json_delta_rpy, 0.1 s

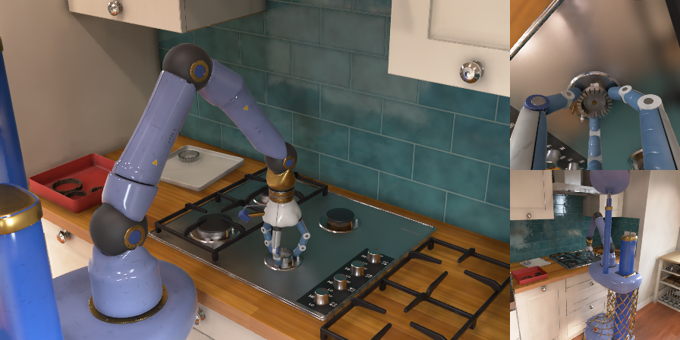R 459 -80 20, 0 0 -100, 92 39 0, 47, tips 0 -32 146, 28 14 146, -28 16 146. Base. Camera -598 -966 882, 67 61 -42, 66 -75 -3

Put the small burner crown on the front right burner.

{"arm": {"grip": 0.34, "thumb": {"thumb_x": 0.0, "thumb_y": -1.8, "thumb_z": 0.6}, "index": {"index_x": 1.6, "index_y": 1.1, "index_z": 0.5}, "middle": {"middle_x": -1.9, "middle_y": 1.5, "middle_z": 0.6}}}
